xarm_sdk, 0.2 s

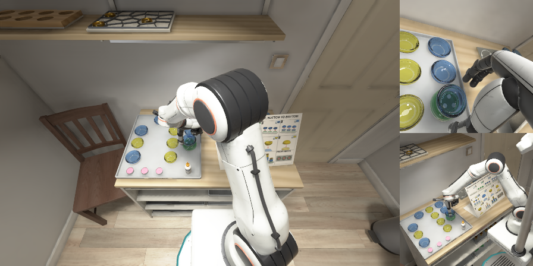R 588 217 111, -4 2 -100, 78 -62 -4, 96, tips 21 8 177, 34 125 178, 9 125 178, -14 57 94, -31 56 84. Base. Head 0 50. Camera 18 158 828, 64 0 -77, 0 -100 0
arm.set_servo_cartesian([587.7, 217.5, 111.3, -177.7, 0.5, 51.6])
arm.set_gripper_position(598)
arm.move_thumb(21.3, 7.7, 176.7)
arm.move_index(34.1, 124.6, 178.0)
arm.move_middle(9.1, 125.1, 178.2)
arm.move_ring(-14.0, 56.7, 93.8)
arm.move_little(-30.5, 55.8, 84.2)
base.move(0.0, 0.0, 0.0)
head.move(-0.1, 50.5)

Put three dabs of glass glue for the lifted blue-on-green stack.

arm.set_servo_cartesian([576.5, 214.7, 121.3, -175.1, 1.2, 59.6])
arm.set_gripper_position(601)
arm.move_thumb(21.3, 7.8, 176.7)
arm.move_index(34.1, 124.7, 177.9)
arm.move_middle(9.1, 125.3, 178.2)
arm.move_ring(-14.0, 56.9, 93.6)
arm.move_little(-30.4, 56.0, 83.9)
base.move(0.1, 0.0, 0.0)
